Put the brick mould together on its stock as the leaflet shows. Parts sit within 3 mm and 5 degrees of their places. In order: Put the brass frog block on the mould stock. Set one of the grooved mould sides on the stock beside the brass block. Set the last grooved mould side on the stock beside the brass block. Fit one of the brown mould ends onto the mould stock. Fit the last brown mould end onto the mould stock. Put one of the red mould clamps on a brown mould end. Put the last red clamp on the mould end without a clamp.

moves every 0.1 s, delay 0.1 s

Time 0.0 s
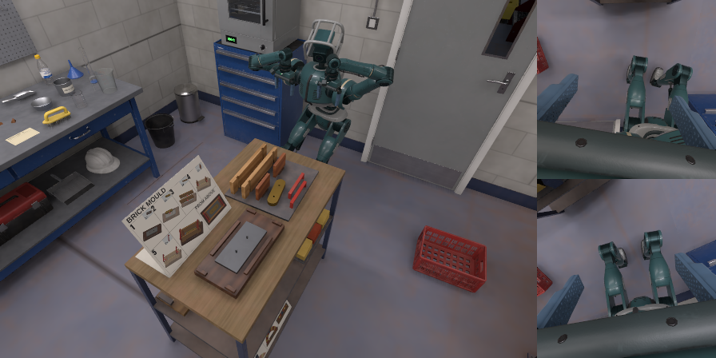C544 R527733669500600500429500570110e484712720 L583724624500600500429500570110e655692631

hold
R500498500 L500498500
R500493500e500493500 L500493500e500493500
R500486500e500485500 L500485500e500485500
R500479500e500479500 L500479500e500479500
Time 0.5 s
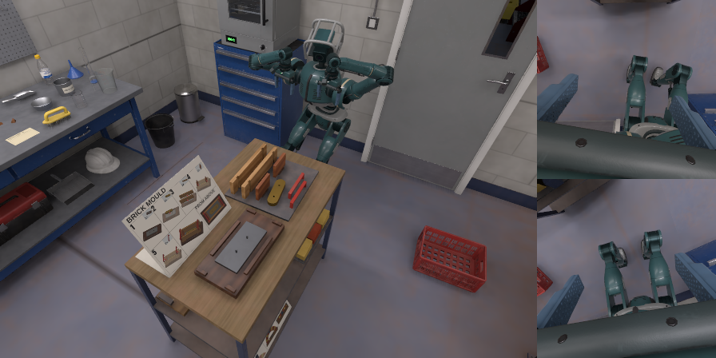C544 R527731669500600500429500570110e484711720 L583722624500600500429500570110e655691631

R500474500e501476500 L500474500e499477501
R500474500e501476499 L500474500e499477501
R500476500e501477500 L500476500e499477501
R500478500e500479500 L500479500e500479500
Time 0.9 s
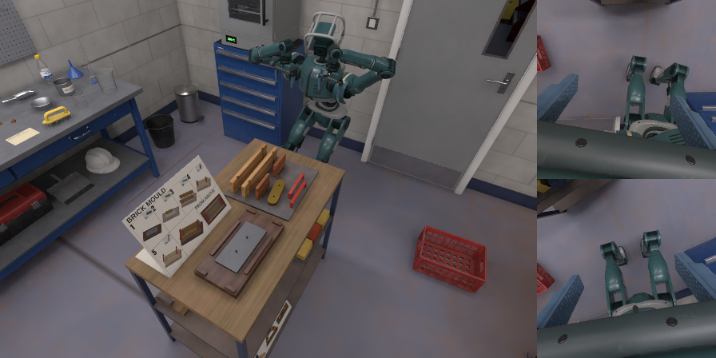C544 R527721669500600500429500570110e484702720 L583711624500600500429500570110e654681631

R500479500e500479500 L500480500e500479500
R500480500e500480500 L500480500e500479500
R500481500e499480500 L500480500e500479500
R500480500e500479500 L500479500e500479500
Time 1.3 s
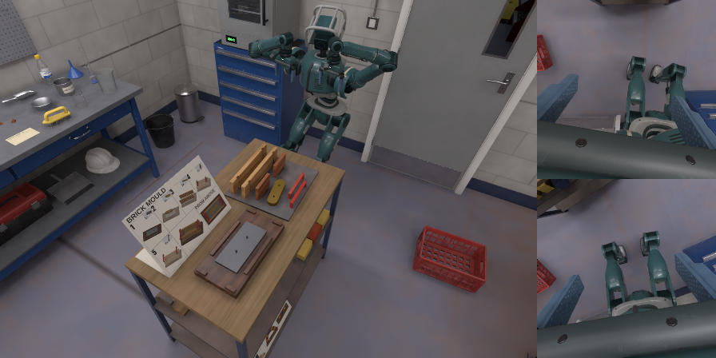C544 R527712669500600500429500570110e484693720 L583702624500600500429500570110e654672631

R500479500e500479500 L500479500e500479500
R500479500e500479500 L500479500e500479500
R500482500e499481500 L500482500e501480499
R500489500e498485500 L500489500e502484498
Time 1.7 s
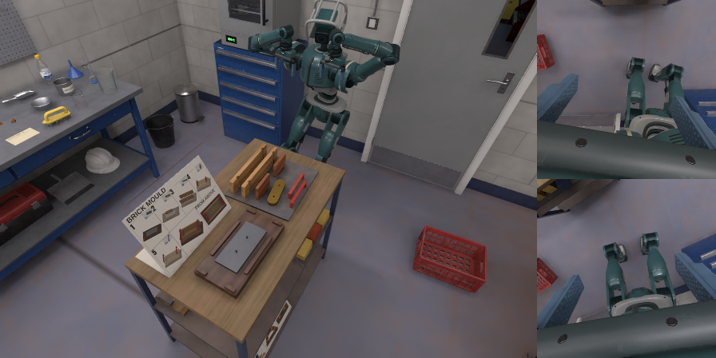C544 R527703669500600500429500570110e484684720 L583693624500600500429500570110e654663631

hold
hold
hold
hold
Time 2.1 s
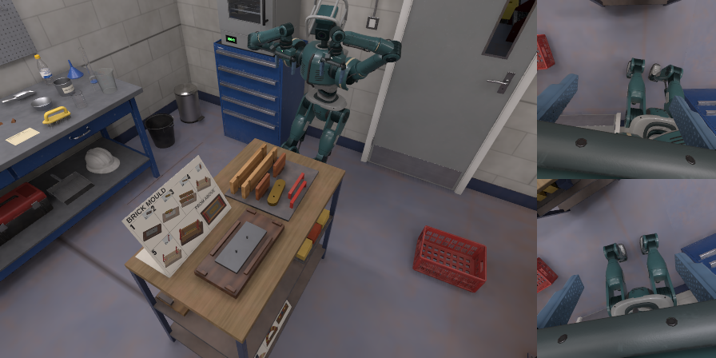C544 R527702669500600500429500571110e483680720 L583692624500600500429500570110e655659631

hold
R500499500 B500500501
B502502505
B505505513
B509508523
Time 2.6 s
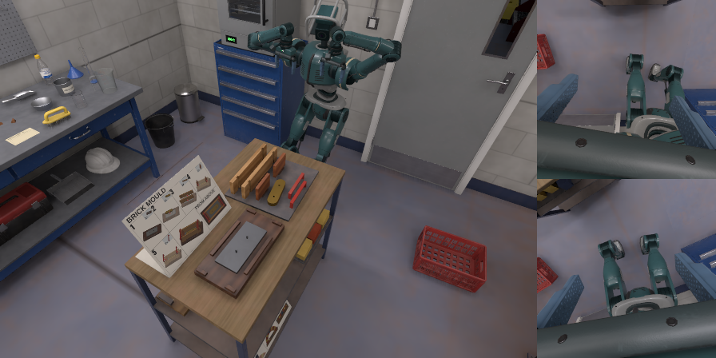C544 R527701668500600500429500570110e484680719 L584691624500600500429500570110e655659631

B512511532
B515515539
B518518546
B520520554
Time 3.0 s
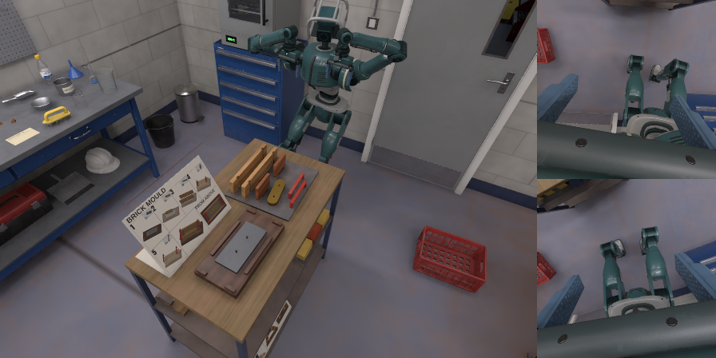C544 R531701658500600500424500565110e485680704 L591691619500600500424500565110e663659630

B522522561
B524525566
B526527571
B528529576
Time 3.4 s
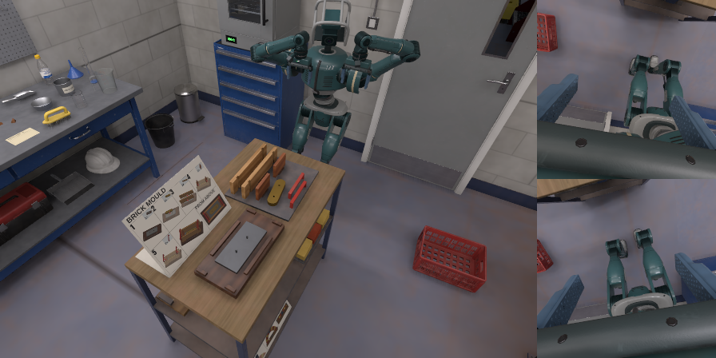C544 R546701634500600500413500549110e491680672 L612691606500600500413500549110e680659631

B529530579
B529532582
B530533585
B530532585
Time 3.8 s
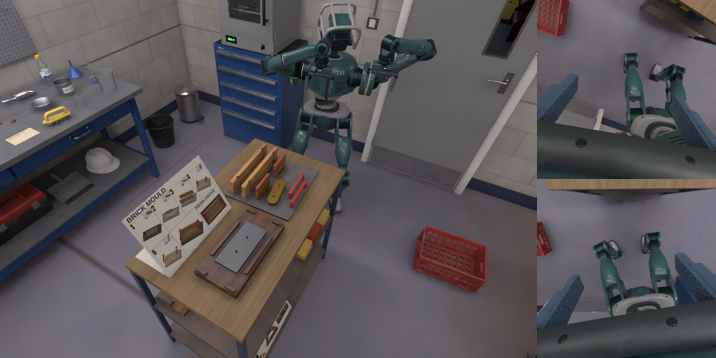C544 R570701608500600500404500528110e508680633 L641691596500600500404500528110e701659636

B530532585
B530532583
B530531582
B529530579
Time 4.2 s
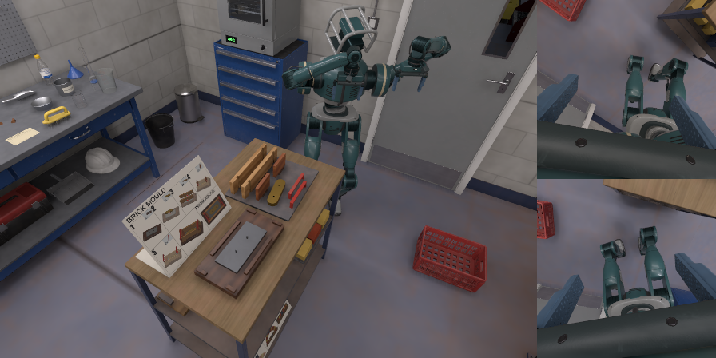C544 R602701588500600500400500503110e536680596 L674691594500600500400500503110e722659647

B527529575
L499499501 B525527571
B523524565
B522522559
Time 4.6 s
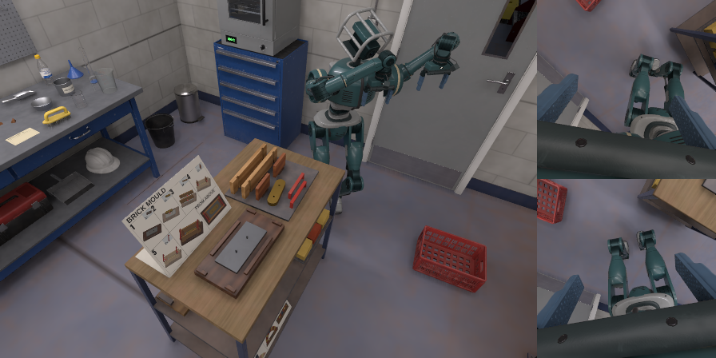C544 R635701577500600500402500481110e568680570 L703692599500600500402500481110e738659661

B520519552
B517517545
B514514537
B511511529
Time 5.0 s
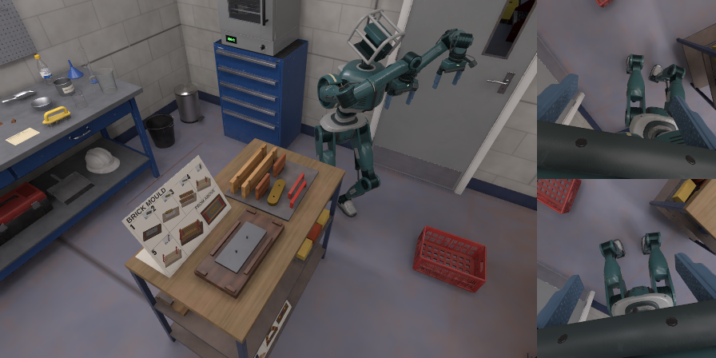C544 R659701573500600500406500466110e593680557 L723692606500600500406500466110e747659673

B507507521
R499500500 B504504512
hold
hold
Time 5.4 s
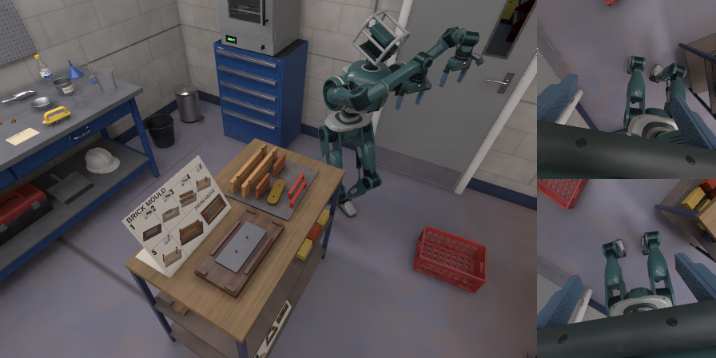C544 R668701573500600500408500460110e605680552 L730692610500600500409500460110e750659679

hold
hold
hold
B502501498
B508503492
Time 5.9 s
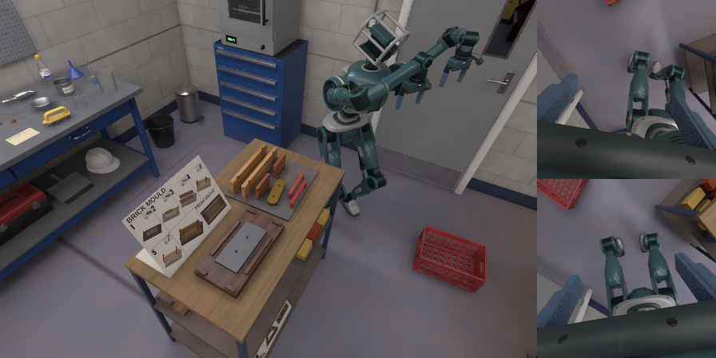C544 R668701574500600500409500460110e605680552 L730691610500600500409500459110e750659679

B517508482
B528513471
B539517462
B548520453
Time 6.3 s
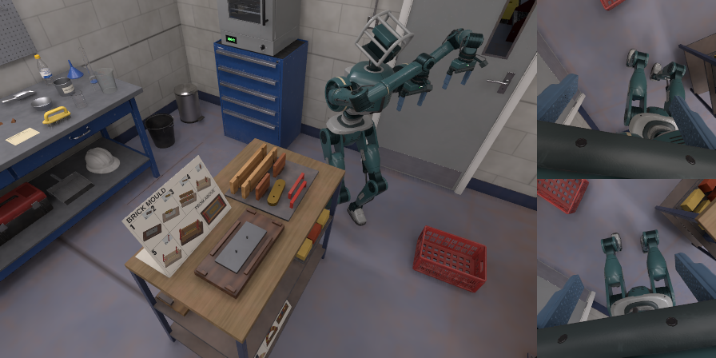C544 R669701569500600500407500463110e605680549 L732691604500600500407500463110e757659669

B554522446
B559524441
B562525438
B563525437
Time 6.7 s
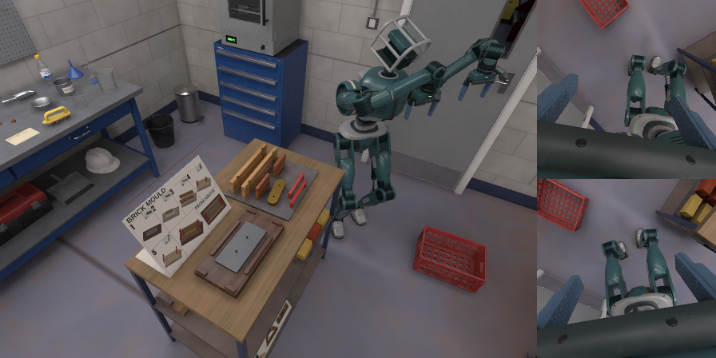C544 R673701547500600500402500479110e606680538 L741691570500600500402500478110e774659633

B562525438
B559524441
B554522446
B547519452
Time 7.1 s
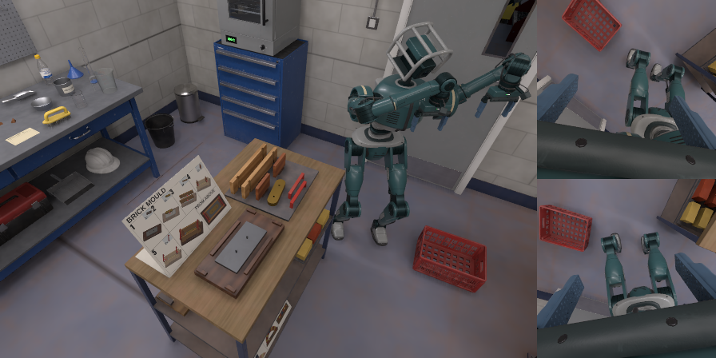C544 R672701521500600500400500497110e605680526 L743691532500600500400500496110e787659589

B538516460
B529512470
B519508481
B508504492
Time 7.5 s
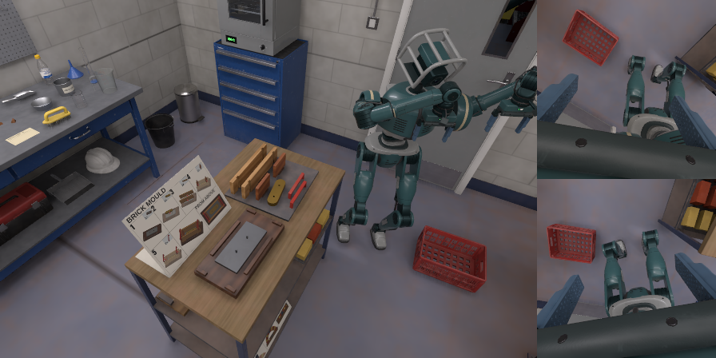C544 R668701505500600500400500509110e602680517 L740692507500600501400500509110e791659558

B501501498
B500501499
B502501498
B504502497
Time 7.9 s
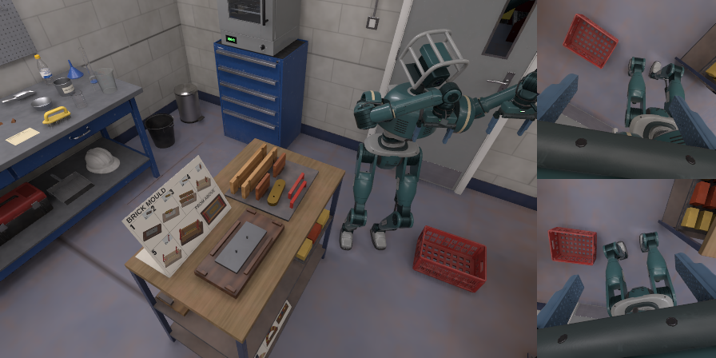C544 R668701504500600500401500510110e602680517 L740691505500600500401500510110e791659554

B504502496
B505502495
B506502495
B506503494
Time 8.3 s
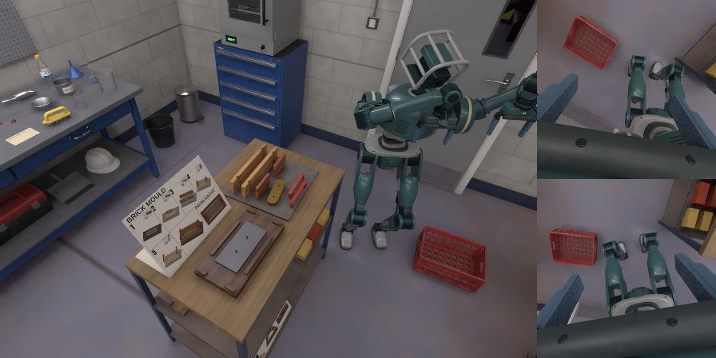C544 R667701502500600500401500512110e602680516 L739691502500600500401500511110e791659551

B507504493
B507504492
B508503492
B508503491
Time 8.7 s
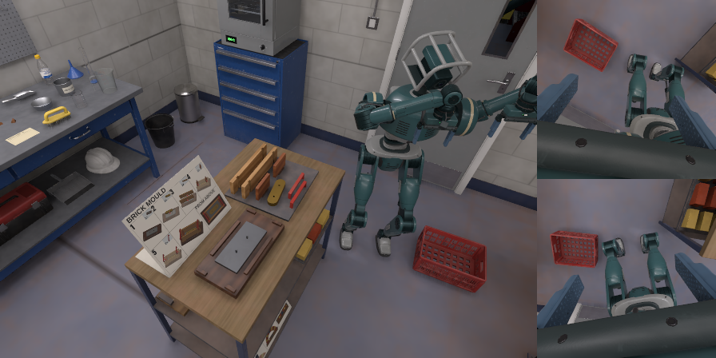C544 R667701499500600500401500513110e601680514 L739691498500600500401500513110e792659546

B509504491
B510505491
B510505490
B510505490
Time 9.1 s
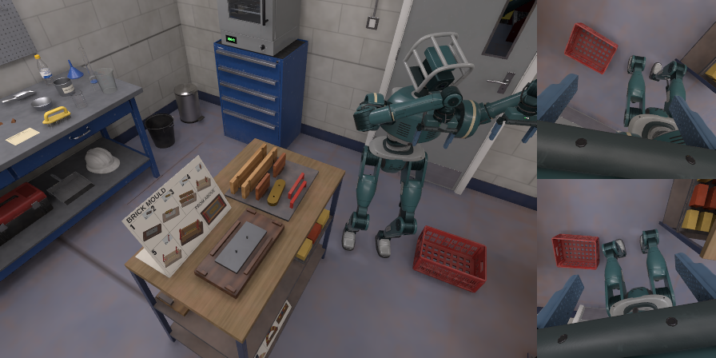C544 R666701496500600500401500516110e601680513 L737691493500600500401500516110e792659539

B510504490
B510504490
B510504489
B510505490
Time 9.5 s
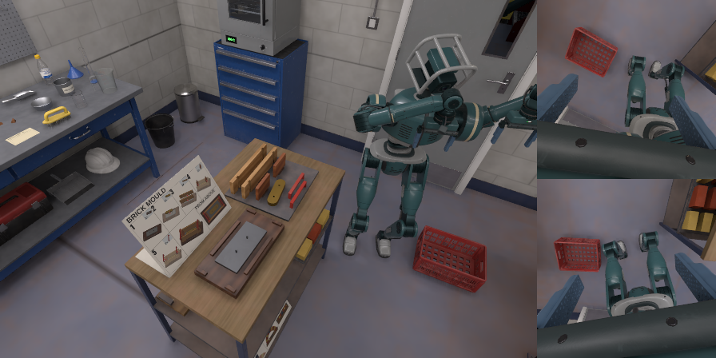C544 R664701492500600500402500519110e600680511 L736691487500600500402500519110e792659532

B510505490
B509505490
B509504490
B509504491
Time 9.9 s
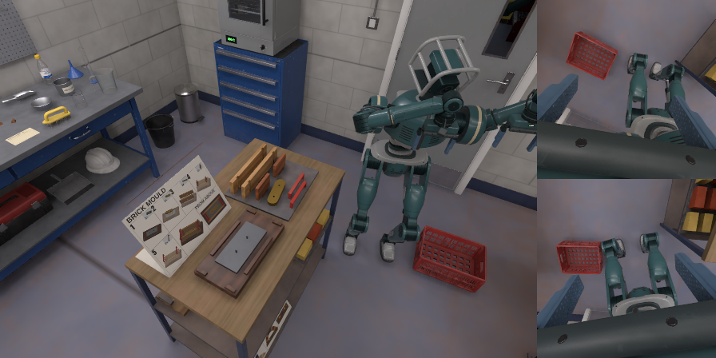C544 R663701488500600500402500522110e599680509 L734691481500600500402500522110e791659524

B509504492
B508504492
B507503492
B507503493
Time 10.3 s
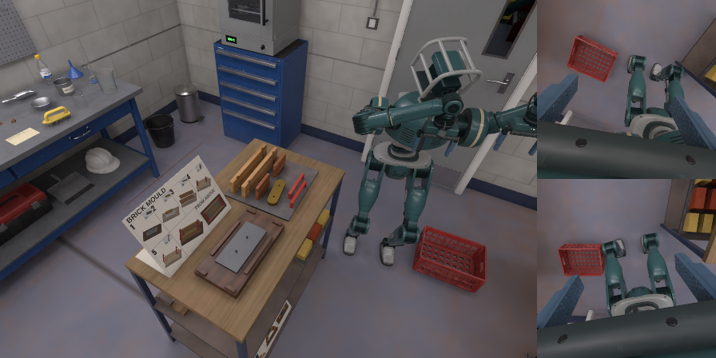C544 R662701485500600500403500524110e598680507 L733691475500600500403500524110e791659517

B506503494
B505503495
B504502495
B504501496
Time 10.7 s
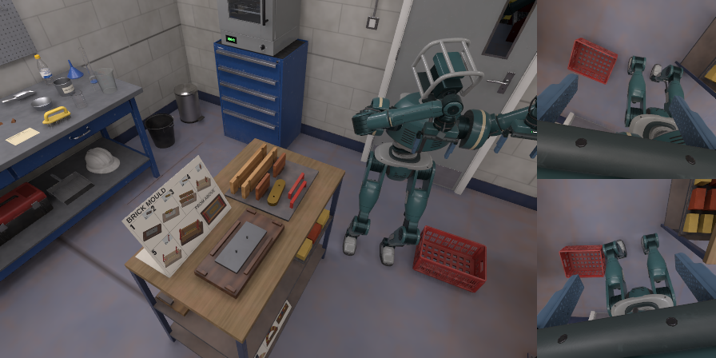C544 R661701482500600500404500526110e598680506 L732691472500600500403500526110e790659513

B503501497
B502501498
hold
hold
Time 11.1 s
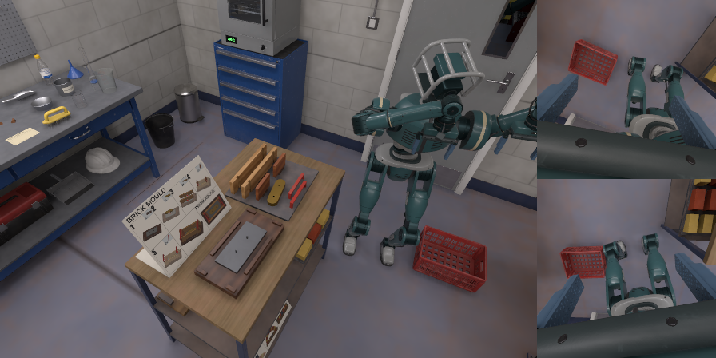C544 R660701481500600500404500527110e597680506 L731691470500600500404500527110e790659510

hold
hold
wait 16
B502500500
B509499500
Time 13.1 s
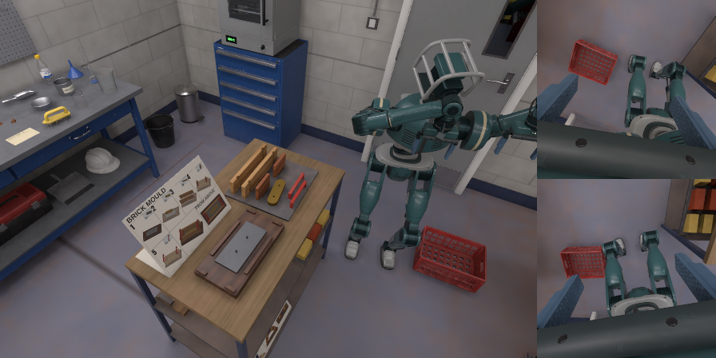C544 R660701481500600500404500527110e597680506 L731691470500600500404500527110e790659510

B521498500
B535497500
B547495501
B555494501
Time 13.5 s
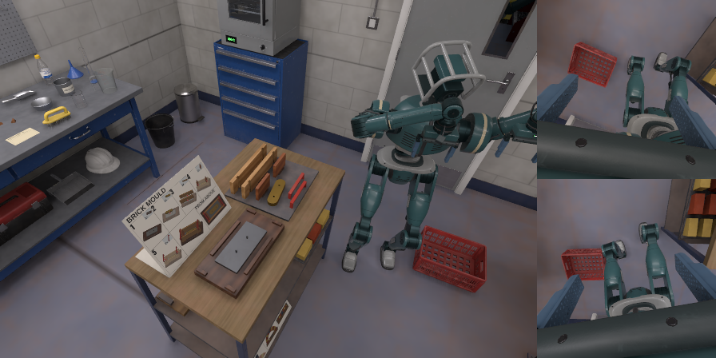C544 R657701475500600500404500527110e594680498 L728691463500600500404500527110e787659503

B561494501
B564494500
B565494501
B562494501
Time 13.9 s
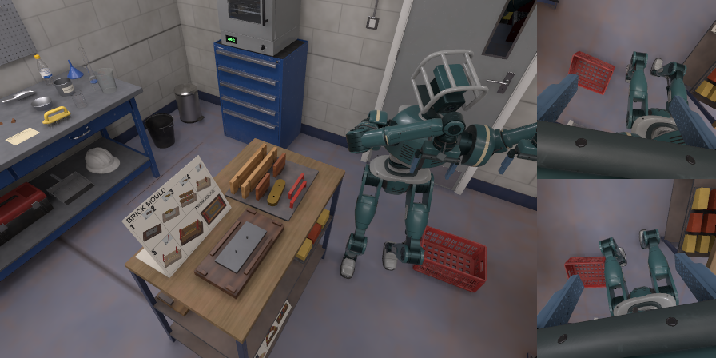C544 R648701451500600500404500527110e585680475 L719691439500600500404500527110e778659480

B557495501
B549495500
B540496500
B528497500
